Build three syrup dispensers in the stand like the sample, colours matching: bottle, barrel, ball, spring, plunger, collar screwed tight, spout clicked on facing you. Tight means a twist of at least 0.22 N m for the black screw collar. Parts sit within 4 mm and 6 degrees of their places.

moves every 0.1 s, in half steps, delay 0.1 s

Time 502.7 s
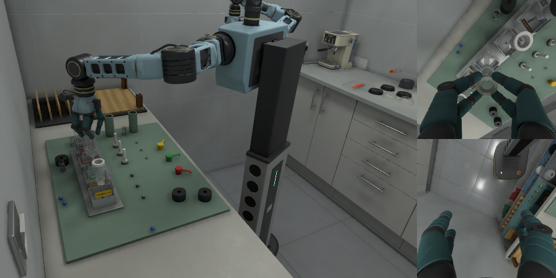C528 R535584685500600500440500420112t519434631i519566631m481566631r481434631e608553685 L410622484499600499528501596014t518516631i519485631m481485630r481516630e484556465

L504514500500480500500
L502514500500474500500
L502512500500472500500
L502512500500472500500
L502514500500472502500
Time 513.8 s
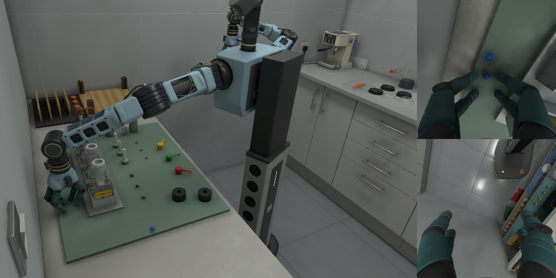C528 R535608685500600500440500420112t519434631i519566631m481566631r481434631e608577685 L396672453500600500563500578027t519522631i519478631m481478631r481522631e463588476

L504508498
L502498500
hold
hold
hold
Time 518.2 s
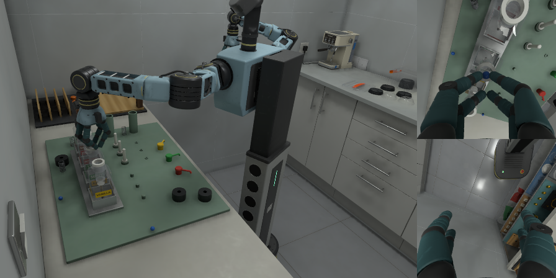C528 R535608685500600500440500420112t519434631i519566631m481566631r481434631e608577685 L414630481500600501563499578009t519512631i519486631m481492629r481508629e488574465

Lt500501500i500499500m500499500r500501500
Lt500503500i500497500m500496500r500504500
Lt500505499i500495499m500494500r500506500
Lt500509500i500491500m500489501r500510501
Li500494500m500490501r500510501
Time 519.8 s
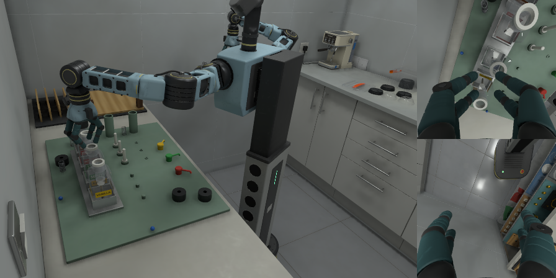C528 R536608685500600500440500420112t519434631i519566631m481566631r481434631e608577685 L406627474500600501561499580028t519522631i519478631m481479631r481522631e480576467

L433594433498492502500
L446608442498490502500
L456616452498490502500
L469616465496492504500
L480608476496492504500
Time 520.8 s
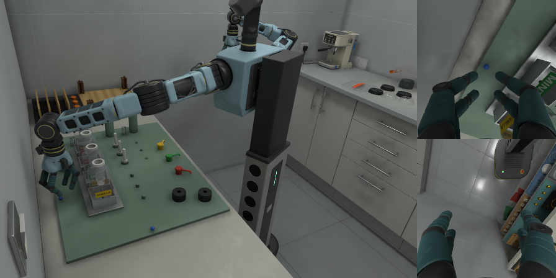C528 R535608685500600500440500420112t519434631i519566631m481566631r481434631e608577685 L391662459500600500553500585028t519522631i519478631m481479631r481522631e463586476

hold
hold
L502500500
L502504500500498500500
L502508502
L502512502500496500500
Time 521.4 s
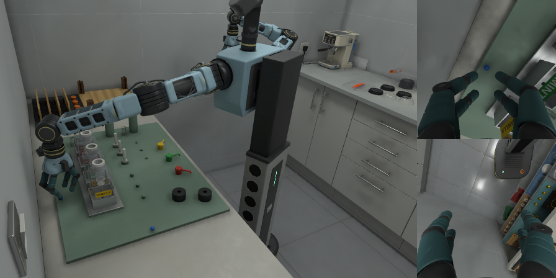C528 R535608685500600500440500420112t519434631i519566631m481566631r481434631e608577685 L391663459500600499553501585028t519522631i519478631m481479631r481522631e462586476

L502512502
L502512500502496500500
L502512500
L502514500
L500514502500496500500
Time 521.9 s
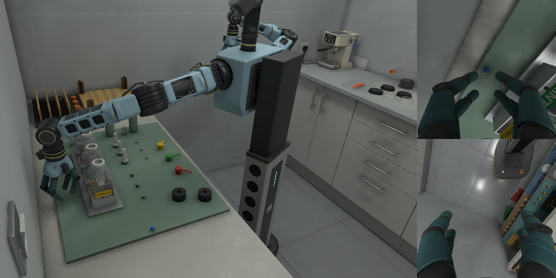C528 R535608685500600500440500420112t519434631i519566631m481566631r481434631e608577685 L391665459500600500551500586028t519522631i519478631m481479631r481522631e461587477

L502514502
L502514502
L502512500
L502512500
L502512500
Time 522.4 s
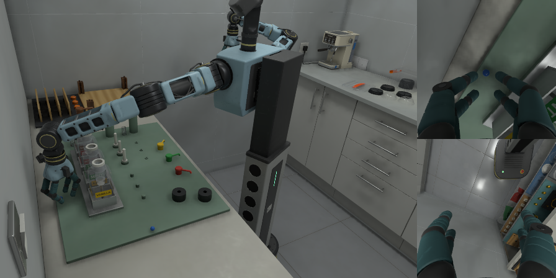C528 R535608685500600500440500420112t519434631i519566631m481566631r481434631e608577685 L390669460500600500549500587028t519522631i519478631m481479631r481522631e460588478

L502514500
L502514500
L502512500
L502508500
L502508500
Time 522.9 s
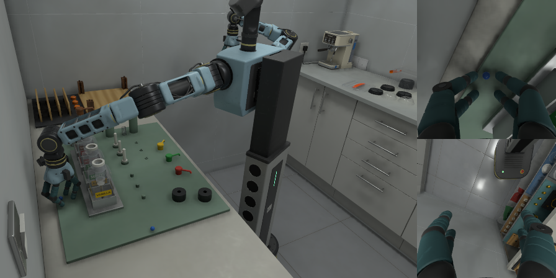C528 R535608685500600500440500420112t519434631i519566631m481566631r481434631e608577685 L390672460500600500549500587028t519522631i519478631m481479631r481522631e459589479

L504508500
L504508500
L502498500
hold
hold
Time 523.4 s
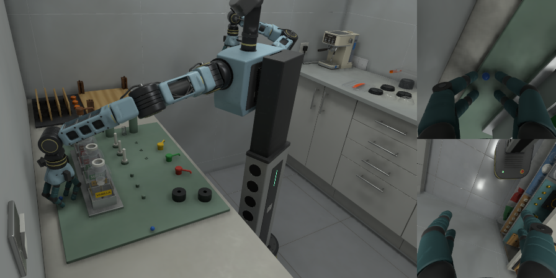C528 R535608685500600500440500420112t519434631i519566631m481566631r481434631e608577685 L390672460500600500549500587027t519522631i519478631m481479631r481522631e459589479

hold
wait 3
L504496500t499500500
hold
hold
L502496500
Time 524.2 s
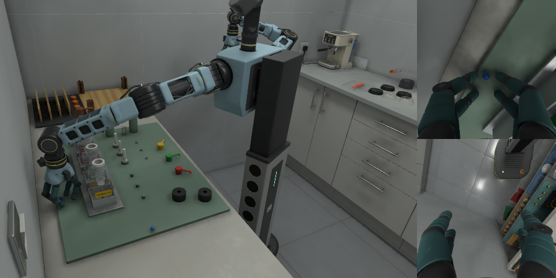C528 R535608685500600500440500420112t519434631i519566631m481566631r481434631e608577685 L390672460500600500549500587028t518522631i519478631m481479631r481522631e459589479

Lt501500500
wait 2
Lt500489500i500511500m500511500r500489500
Lt500497499i500505499m500504499r500496499
Lt500496500i500504500m500503500r500497500
Lt500495500i500505500m500504500r500495500
Lt500496501m500503501r500496501
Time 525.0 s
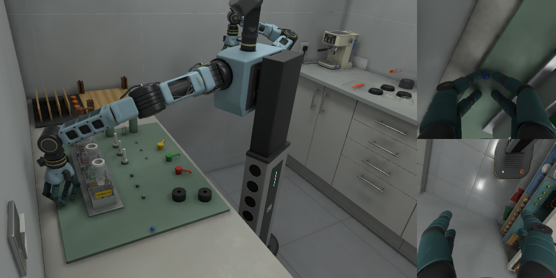C528 R535608685500600500440500420112t519434631i519566631m481566631r481434631e608577685 L390672460500600500549500587016t519517631i519484631m481484630r481517631e459589479

Lt500495500m500503501r500496500
Lt500499500i500501500m500499500r500499500
Lt500496498i500505498m500504498r500496498
L502488500
L502466500t500495498i500507497m500505498r500495498
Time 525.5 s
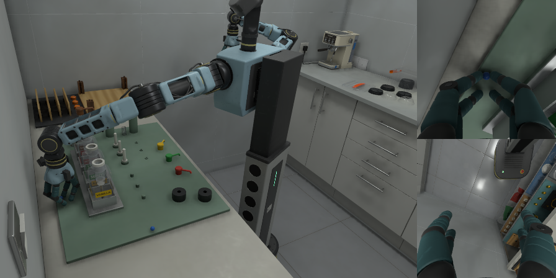C528 R535608685500600500440500420112t519434631i519566631m481566631r481434631e608577685 L390672460500600500549500587009t519512631i519487631m481488630r481511630e459589479

L504436502t500496499
L506404506i500506498m500502500r500498500
L507382515
L508368521
L511368533
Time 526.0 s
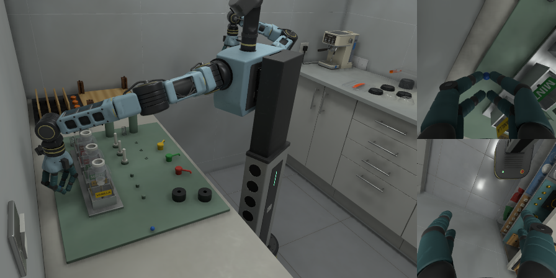C528 R535608684500600500440500420112t519434631i519566631m481566631r481434631e608577685 L391656461500600500549500587009t519512631i519487631m481491629r481508629e465583475

L514374549
L519384568
L524396584
L528412601
L531432613e513498493
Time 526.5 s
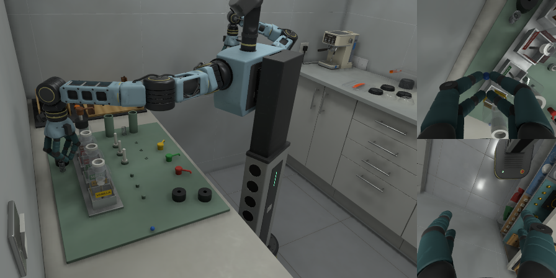C528 R535608685500600500440500420112t519434631i519566631m481566631r481434631e608577685 L393633473499600500549501587009t519512631i519487631m481492629r481508629e471578471

L532450625
L534464629
L532482623
L530506607
L522528580
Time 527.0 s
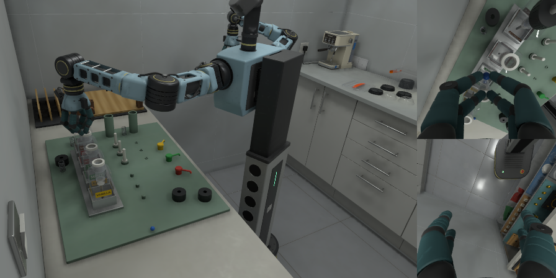C528 R535608685500600500440500420112t519434631i519566631m481566631r481434631e608577685 L399624497499600499549501587009t519512631i519487631m481492629r481508629e471579471

L514540547
L508536521
hold
hold
hold
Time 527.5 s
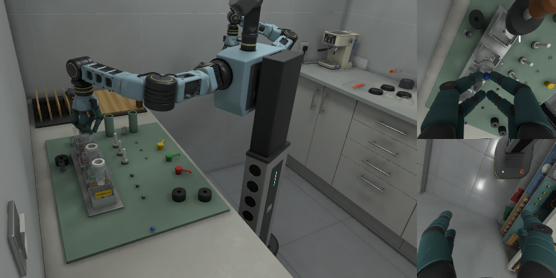C528 R535608685500600500440500420112t519434631i519566631m481566631r481434631e608577685 L401630505500600500549500587009t519512631i519487631m481492629r481508629e470579471

L502500500
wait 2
L500498502
L498498502
L498498502
hold
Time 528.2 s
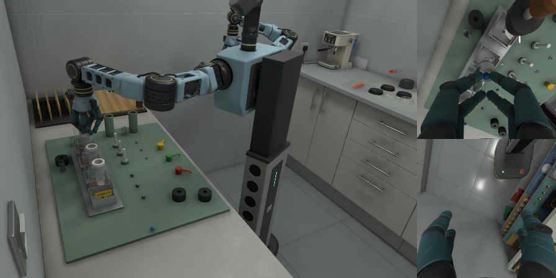C528 R535608685500600500440500420112t519434631i519566631m481566631r481434631e608577685 L401630505500600500549500587009t519512631i519487631m481492629r481508629e470579472

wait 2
Lt500497499i500505498
Lt500499500i500502500
Lt500501500i500499500m500499500r500501500
Lt500503500i500497500m500496500r500504500
Lt500505499i500495499m500494500r500506500
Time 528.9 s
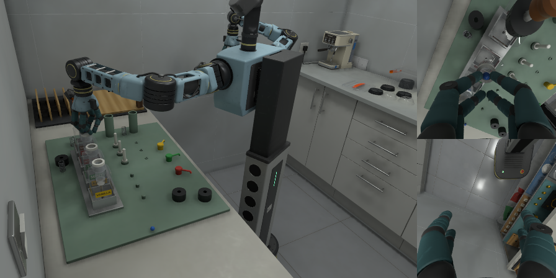C528 R535608685500600500440500420112t519434631i519566631m481566631r481434631e608577685 L401630505500600500549500587012t519514631i519486632m481491629r481509629e469579472

Lt500509500i500491500m500490501r500511501
Li500493500m500490501r500510501
Li500496500r500508501
Lm500495501r500505501
hold
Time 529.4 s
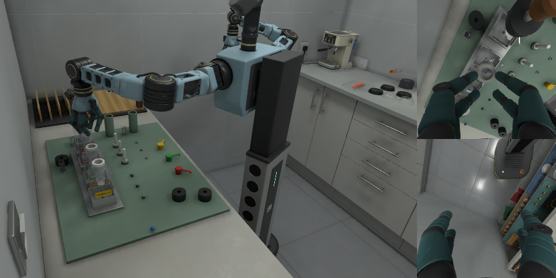C528 R535608685500600500440500420112t519434631i519566631m481566631r481434631e608577685 L401630505500600500549500587028t519522631i519478631m481479630r481520631e469579472

L502496500
L502476500
L502452500
L502424500
L502410500
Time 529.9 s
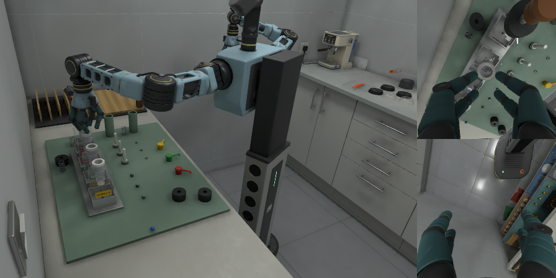C528 R535608685500600500440500420112t519434631i519566631m481566631r481434631e608577685 L401624505500600500549500587028t519522631i519478631m481478631r481521631e469579472

L502416500
L504432498
L504458498
hold
hold
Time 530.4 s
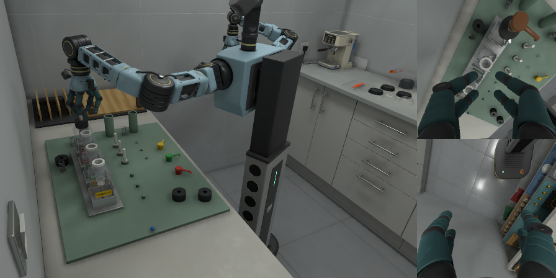C528 R535608685500600500440500420112t519434631i519566631m481566631r481434631e608577685 L401612505500600500549500587028t519522631i519478631m481478631r481521631e467580474

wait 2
L502498500
R502490500e500490500 L502490500e498496502
R502474500e500474500 L502472500e498480502
R502454500e498458500 L502454500e496466502
R504442498e498448500 L502442500e496456504
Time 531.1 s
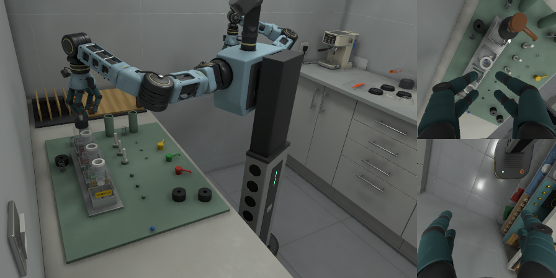C528 R535606685500600500440500420112t519434631i519566631m481566631r481434631e608574685 L401609505500600500549500587028t519522631i519478631m481478631r481521631e466577474

R504444498e498448500 L504444500e496454502
R504446500e498448500 L502446500e498452502
R502452500e498452502 L502450500e500452500
R502456500e500452500 L502456500e502450498
R502470500e502462500 L502468500e504456498
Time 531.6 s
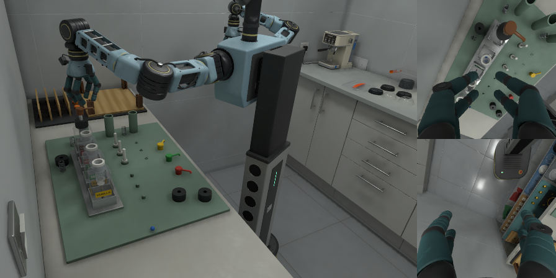C528 R535595685500600500440500420112t519434631i519566631m481566631r481434631e608564685 L401599505500600500549500587028t519522631i519478631m481478631r481521631e466568474

Le502472498
L504494498
hold
hold
hold
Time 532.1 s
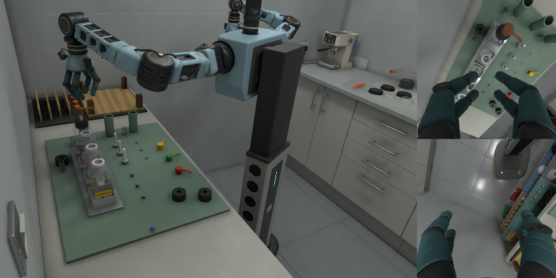C528 R535592685500600500440500420112t519434631i519566631m481566631r481434631e608561685 L401596505500600500549500587028t519522631i519478631m481478631r481521631e466564474

B500498500
B498489500
B495474500
B493460500
L515488511 B492452500
B492452500
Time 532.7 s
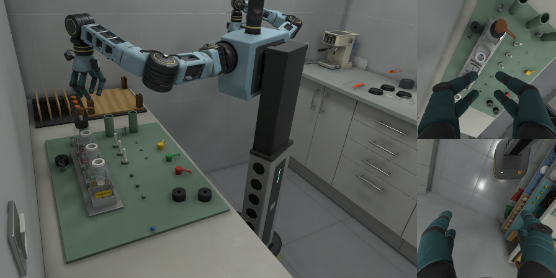C528 R544592692500600500440500420112t519434631i519566631m481566631r481434631e620562695 L409597513500600500549499587028t519522631i519478631m481478631r481521631e478564484

B493458500
B495471500
hold
hold
hold
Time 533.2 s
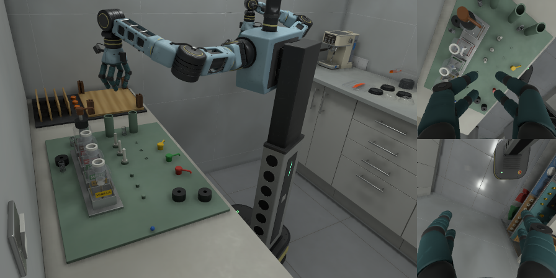C528 R557592705500600500440499420112t519434631i519566631m481566631r481434631e628560704 L422595526500600500549500587028t519522631i519478631m481478631r481521631e487564493

hold
hold
hold
hold
hold
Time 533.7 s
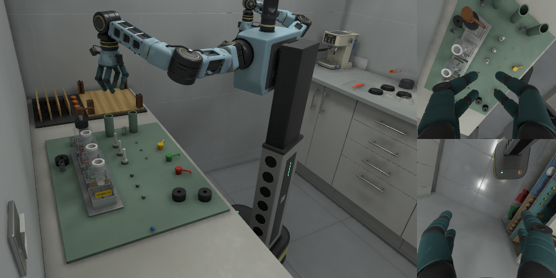C528 R556592704500600500440500420112t519434631i519566631m481566631r481434631e628561704 L421596525500600500549500587028t519522631i519478631m481478631r481521631e487564493

hold
hold
hold
hold
hold
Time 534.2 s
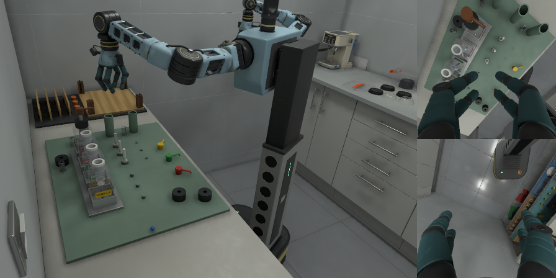C528 R555592704500600500440500420112t519434631i519566631m481566631r481434631e628561704 L421596524500600500549500587028t519522631i519478631m481478631r481521631e487564493

hold
L512512481500498500500
L523524460500494500500
L542542431500490500500
L555554410500486500500
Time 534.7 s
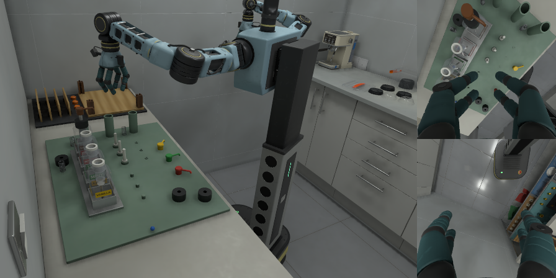C528 R555592704500600500440500420112t519434631i519566631m481566631r481434631e628561704 L422598521500600500548500588028t519522631i519478631m481478631r481521631e492562490

L562564397500484500500
L565568391500484500500e599482468
L565570389500484500500
L565570389500484500500
L567570389500484500500
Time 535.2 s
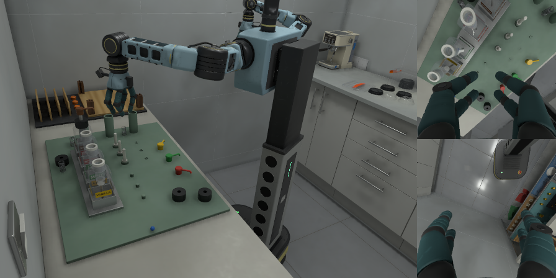C528 R556592704500600500440500420112t519434631i519566631m481566631r481434631e628561704 L434612500500600500538500592028t519522631i519478631m481478631r481521631e511558484

L567570387500484500500
L567570387500484500500e563504493
L567570387500484500500e555510494
L565570389498484500500e548516496
L565570389498482500500
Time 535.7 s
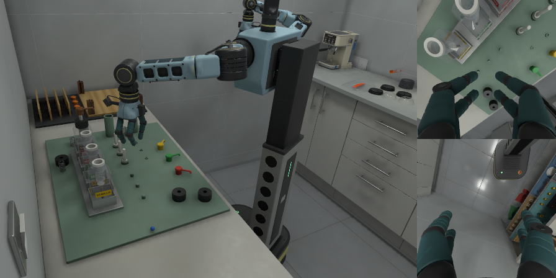C528 R556592704500600500440500420112t519434631i519566631m481566631r481434631e628561704 L447626477500600501528499596028t519522631i519478631m481478631r481521631e523559482

L565570389498482500500
L565570391498484500500
L567570389498484500500
L565570389498484500500e510538497
L565570389498484500500
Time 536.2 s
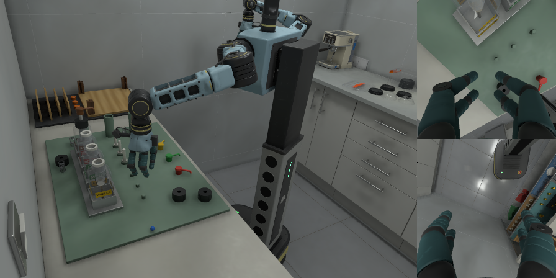C528 R556592704500600500440500420112t519434631i519566631m481566631r481434631e628561704 L460641455500600501516499599028t519522631i519478631m481478631r481521631e528563481

L563572393498484500500
L558574404498484500500
L549574418498486500500
L532566444498490500500
L516554469498494500500
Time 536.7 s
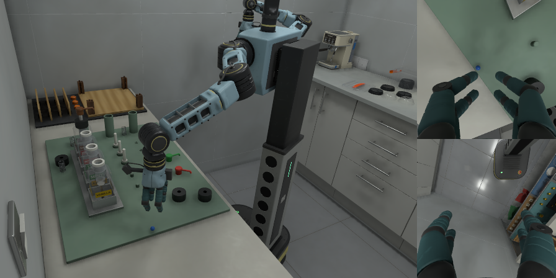C528 R556592704500600500440500420112t519434631i519566631m481566631r481434631e628561704 L472656435500600501505499600028t519522631i519478631m481478631r481521631e524573481

L507534487
hold
hold
hold
hold
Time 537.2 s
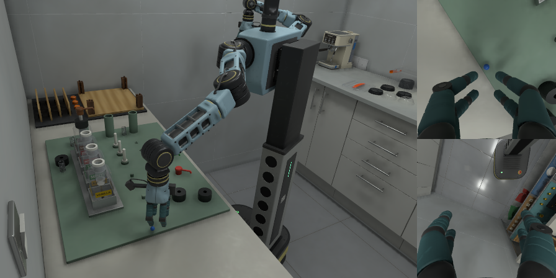C528 R556592704500600500440500420112t519434631i519566631m481566631r481434631e628561704 L473662432500600500503500600028t519522631i519478631m481478631r481521631e523576481

hold
hold
L498500502
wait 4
L502502502
L500508502
L500512502
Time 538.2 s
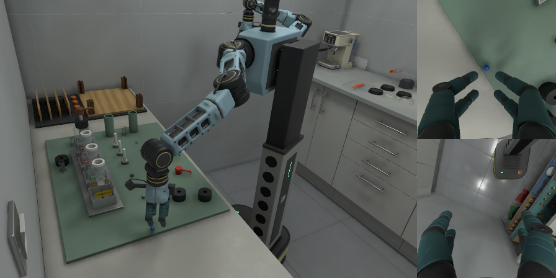C528 R556592704500600500440500420112t519434631i519566631m481566631r481434631e628561704 L473662432500600500503500600028t519522631i519478631m481478631r481521631e522577481

L500514500
L500514502
L500514500
L500514500
L500514502
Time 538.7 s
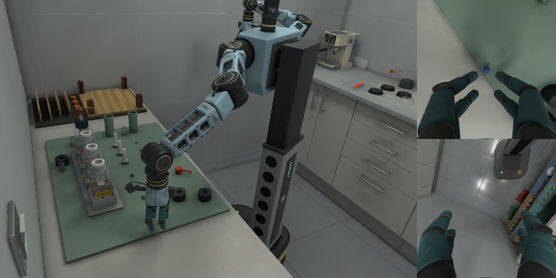C528 R556592704500600500440500420112t519434631i519566631m481566631r481434631e628561704 L472665432500600500503500600028t519522631i519478631m481478631r481521631e521579482

L500514502
L500514500
L500514500
L500514500
L500514502
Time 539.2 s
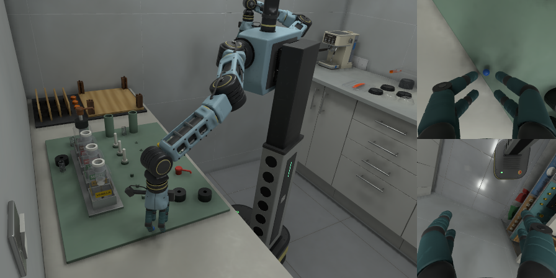C528 R556592704500600500440500420112t519434631i519566631m481566631r481434631e628561704 L472668432500600500503500600028t519522631i519478631m481478631r481521631e519581482

L502514502
L502512502
L502510500
L500510500500500502500
L500510500
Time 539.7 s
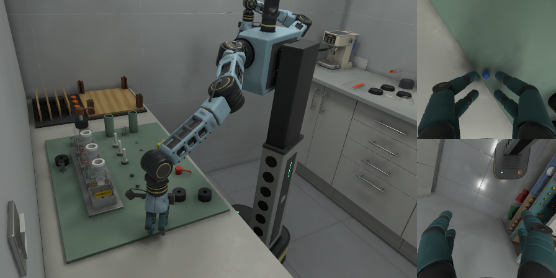C528 R556592704500600500440500420112t519434631i519566631m481566631r481434631e628561704 L472671432500600500503500600028t519522631i519478631m481478631r481521631e519582482

L502508500
L502508500
L502498500
Lr500501500
hold
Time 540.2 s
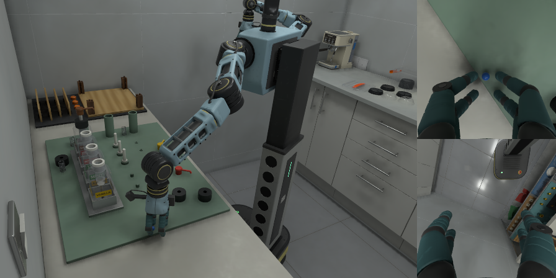C528 R556592704500600500440500420112t519434631i519566631m481566631r481434631e628561704 L472672432499600500503500600028t519522631i519478631m481478631r481521631e519583483

hold
hold
Lt500499499
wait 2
L500496500
Lt500501501
hold
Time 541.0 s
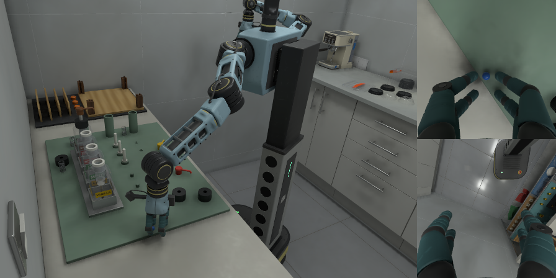C528 R556592704500600500440500420112t519434631i519566631m481566631r481434631e628561704 L472672432499600500503500600027t519521630i519478631m481478631r481522631e519583483

L502498502
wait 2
Lt500495500i500504500m500503500r500497500
Lt500492500i500507500m500507500r500493500
Lt500496499i500506499m500506499r500494499
Lt500494500i500505500m500505500r500495500
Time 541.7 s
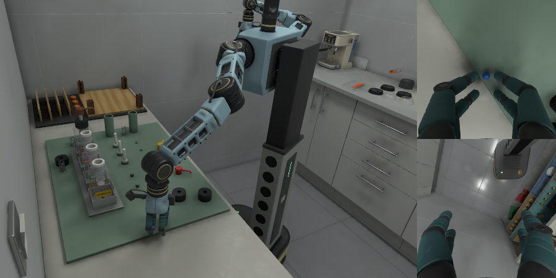C528 R556592704500600500440500420112t519434631i519566631m481566631r481434631e628561704 L472672432499600500503500600019t519517631i519482631m481482631r481518631e519582482

Lt500494500i500505500m500504500r500496500
Lt500495500m500504500r500496500
Lt500497500i500504500m500504500r500496500
Lt500497499i500503499m500502500r500498500
Lt500496499i500505498m500503499r500497499
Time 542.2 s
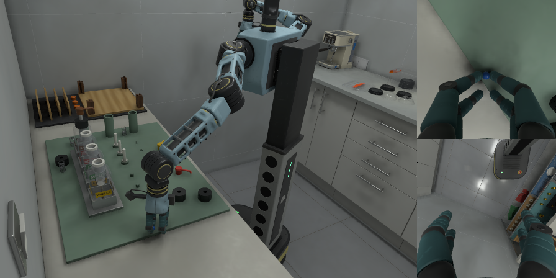C528 R556592704500600500440500420112t519434631i519566631m481566631r481434631e628561704 L472671432499600500503500600010t519512632i519486632m481488631r481512631e519582482

L500480502t500495498i500507497m500504498r500496498
L496454504m500503499r500497499
L479424514i500506498
L458402529
L434394545
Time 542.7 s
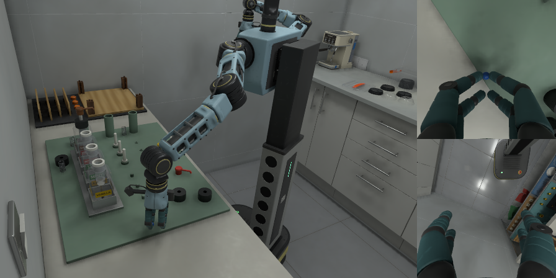C528 R556592703500600500440500420112t519434631i519566631m481566631r481434631e628561704 L470664433499600500503500600008t519511631i519487631m481491630r481509630e521575481

L415396556e484450499
L405400563
L401404564
L401404564
L401406564
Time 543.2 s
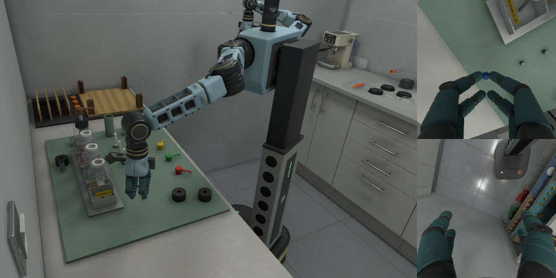C528 R556592704500600500440500420112t519434631i519566631m481566631r481434631e628560704 L453643444500600500503500600008t519511631i519486631m481491630r481509630e516566482

L399408566
L396412568
L402436567e426502518
L411466559500500498500
L436502543
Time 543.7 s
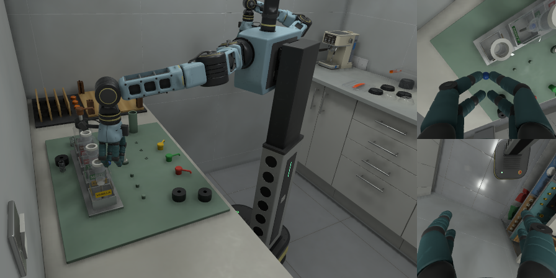C528 R556592704500600500440500420112t519434631i519566631m481566631r481434631e628561704 L433627457500600500504500600008t519511631i519486631m481491630r481509630e502564485

L464524525
L487528509
hold
L504506500
hold
